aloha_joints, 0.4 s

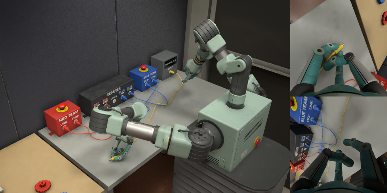R joints 143 -14 139 122 79 49 -112, 504 -335 170, 50 0 -87, -87 0 -50, 33, tips 0 28 102, 20 11 146, -19 12 147. L joints 100 33 -117 117 127 -129 37, 435 284 20, 4 60 -80, 5 80 60, 20, tips 0 -29 102, 11 -2 147, -13 -3 148. Torso joints 276. Base. Camera -411 988 1027, 58 -62 -53, -73 -68 1
[1.744, 0.569, -2.050, 2.046, 2.217, -2.260, 0.638, 0.14, 0.000, -0.029, 0.102, 0.011, -0.002, 0.147, -0.013, -0.003, 0.148, 2.492, -0.250, 2.428, 2.126, 1.377, 0.862, -1.946, 0.23, 0.000, 0.028, 0.102, 0.020, 0.011, 0.146, -0.019, 0.012, 0.147, 0.276, 0.000, 0.000, 0.000]

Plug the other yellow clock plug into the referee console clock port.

[1.860, 0.532, -2.004, 2.039, 2.334, -2.314, 0.565, 0.03, 0.000, -0.029, 0.102, -0.001, -0.001, 0.141, 0.001, -0.001, 0.142, 2.493, -0.250, 2.427, 2.125, 1.373, 0.863, -1.943, 0.23, 0.000, 0.028, 0.102, 0.019, 0.011, 0.145, -0.019, 0.012, 0.146, 0.275, 0.000, 0.000, 0.000]
